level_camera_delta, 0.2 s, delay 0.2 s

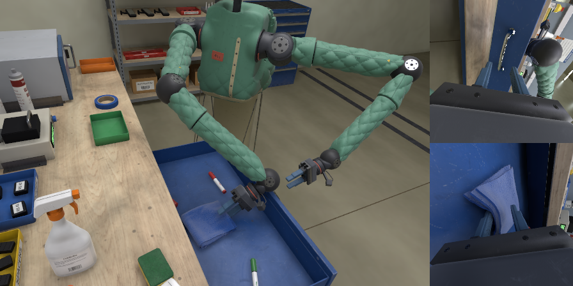R 90 860 711, -75 58 -33, -53 -82 -23, 40. L 368 835 872, -86 33 -39, -30 -94 -14, 40. Camera 913, 4 60 80, 100 -6 0

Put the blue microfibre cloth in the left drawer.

R529453517500500500500 L500500500
